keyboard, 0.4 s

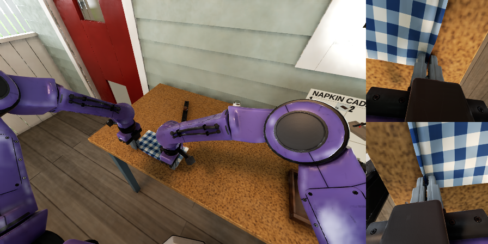R -42 561 303, 0 100 0, 47 0 88, 8. L -233 561 408, 0 100 1, -47 1 -88, 8. Base. Camera 575, 0 70 71, 100 0 0

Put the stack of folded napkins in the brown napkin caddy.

R> d2 w4 L> d2 r1 w4
